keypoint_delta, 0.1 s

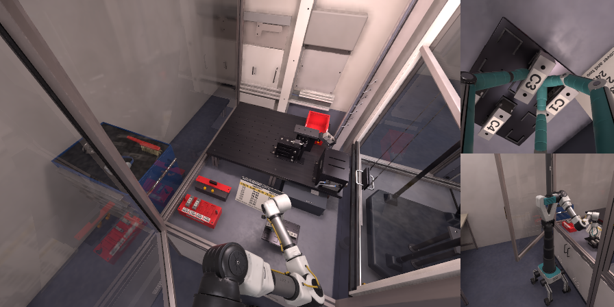R 255 1187 447, 0 100 0, 26 0 97, 14, tips 0 -18 197, 3 11 195, -4 10 195. Base. Head -80 49. Camera 1293, 0 76 66, 100 0 0

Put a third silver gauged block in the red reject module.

R495461501493501468507501531t500539483i467472477m535472477 E501500
